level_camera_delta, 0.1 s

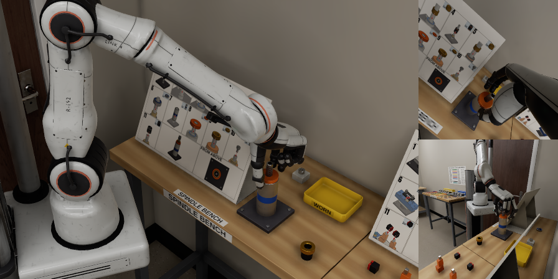R 157 938 1131, 1 100 3, 58 -3 81, 62, tips 21 25 177, 34 108 179, 9 108 178, -14 57 94, -30 56 85. Base. Camera 1078, 0 60 80, 100 -1 0

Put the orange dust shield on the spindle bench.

R501500500500500500491t500506500i500494500m500496500r500500500l500500499 B500500500
